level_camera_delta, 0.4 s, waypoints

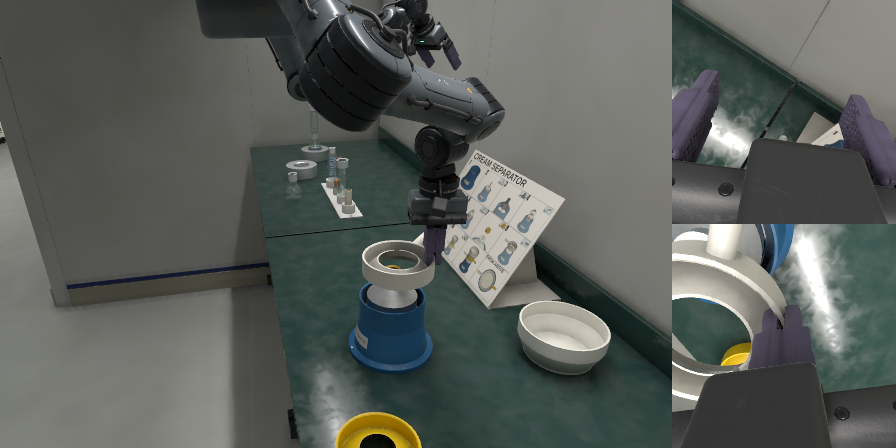R 171 408 760, 0 100 0, 100 0 2, 4. L 315 141 1471, 54 75 37, 58 -2 -82, 94. Base. Camera 642, -1 41 91, 100 2 0

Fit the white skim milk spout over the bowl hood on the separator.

R486498557500445500496 L500500500500500500500 B500500500
